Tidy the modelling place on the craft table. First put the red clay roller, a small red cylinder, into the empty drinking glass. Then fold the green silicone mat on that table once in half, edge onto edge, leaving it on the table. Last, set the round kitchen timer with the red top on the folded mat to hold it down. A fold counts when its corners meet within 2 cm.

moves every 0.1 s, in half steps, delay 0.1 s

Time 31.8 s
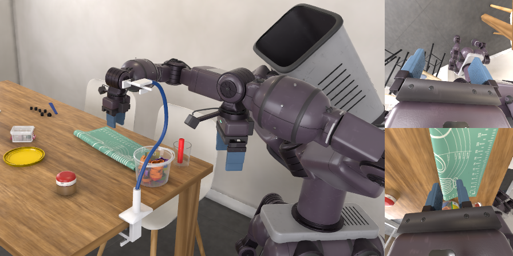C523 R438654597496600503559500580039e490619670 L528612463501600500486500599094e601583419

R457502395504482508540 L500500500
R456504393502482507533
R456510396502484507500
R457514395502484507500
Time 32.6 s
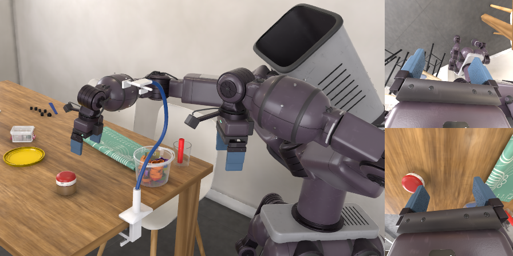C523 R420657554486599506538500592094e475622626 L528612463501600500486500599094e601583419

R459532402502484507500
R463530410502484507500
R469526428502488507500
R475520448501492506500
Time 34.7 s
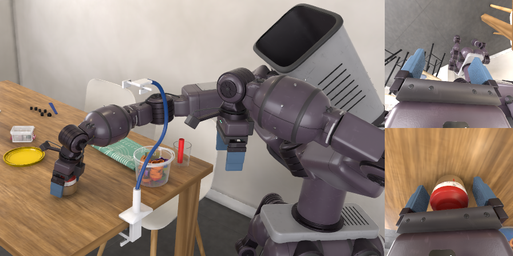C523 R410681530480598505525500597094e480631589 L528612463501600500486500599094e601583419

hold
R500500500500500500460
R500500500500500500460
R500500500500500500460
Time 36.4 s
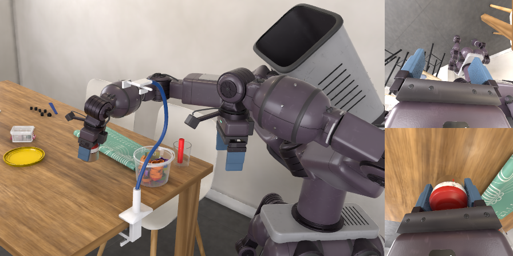C523 R423667565479598505525500597061e476626634 L528612463501600500486500599094e601583419

R540498611
R540498611
R539500613
R538500611
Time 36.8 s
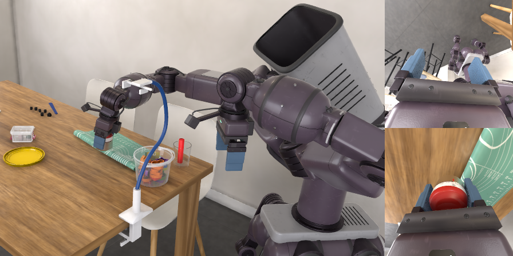C523 R431667587479598505525500597061e483625657 L528612463501600500486500599094e601583419

R539502610
R538512604
R533524592e557484573
R520544561e537496543
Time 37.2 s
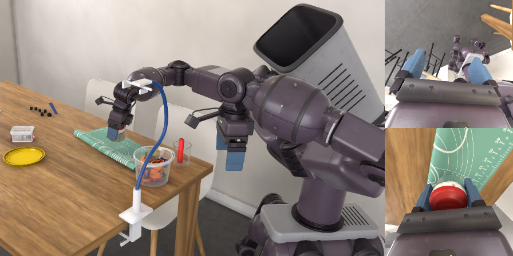C523 R438668607479598505525500597061e495622677 L528612463501600500486500599094e601583419

R510560529e517510520
R504556508
R500538503500500500525
R500514500
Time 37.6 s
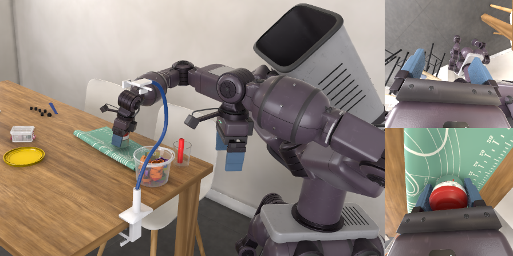C523 R440679615480598506525500597061e500623683 L528612463501600500486500599094e601583419

hold
hold
R500502500
hold
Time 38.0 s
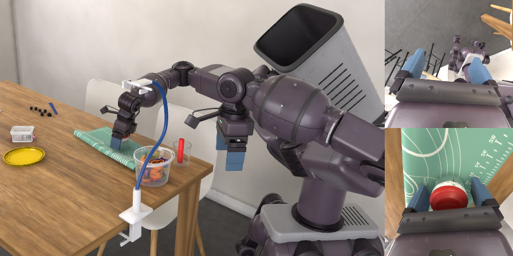C523 R441680615480598505525500597086e500624683 L528612463501600500486500599094e601583419

R500498500
R500478500
R500456500
R501430498
R503414500
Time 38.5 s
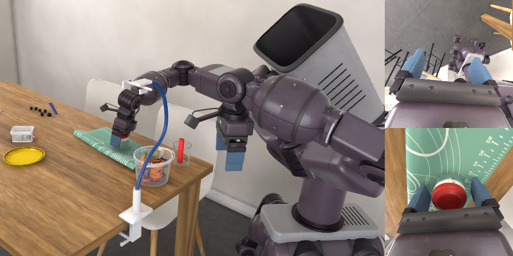C523 R441676615480598505525500597086e500622683 L528612463501600500486500599094e601583419

R502406501
R500406500
R501424498
R501444498e500476497
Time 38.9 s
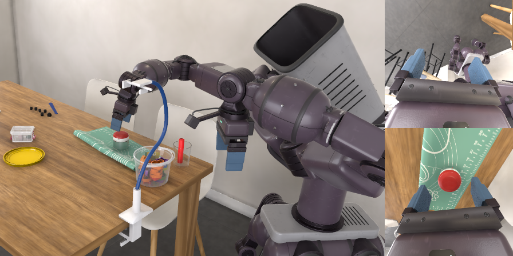C523 R441658615480598505525500597086e501617683 L528612463501600500486500599094e601583419

R500472500
R499488502
hold
R500500500
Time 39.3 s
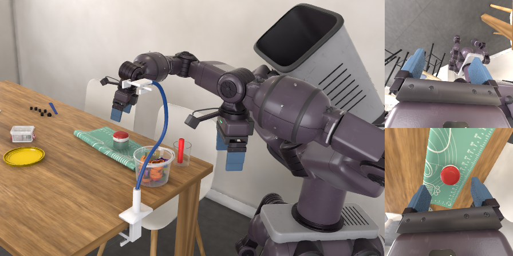C523 R441650615480598505525500597086e501613683 L528612463501600500486500599094e601583419

hold
hold
hold
hold
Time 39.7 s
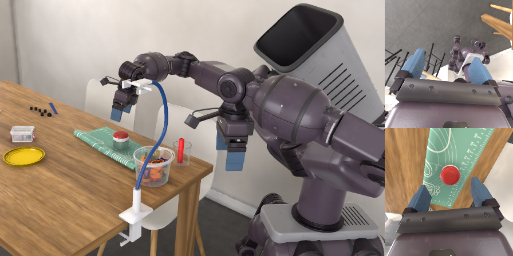C523 R441650615480598505525500597086e501613683 L528612463501600500486500599094e601583419

hold
hold
hold
hold
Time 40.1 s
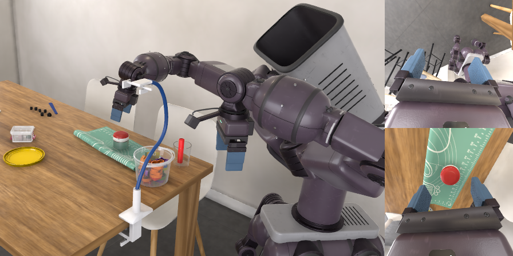C523 R441650615480598505525500597086e501613683 L528612463501600500486500599094e601583419

hold
hold
hold
hold
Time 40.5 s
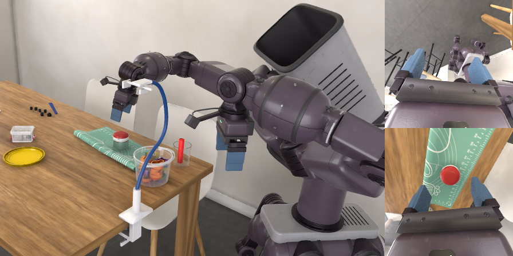C523 R441650615480598505525500597086e501613683 L528612463501600500486500599094e601583419

done
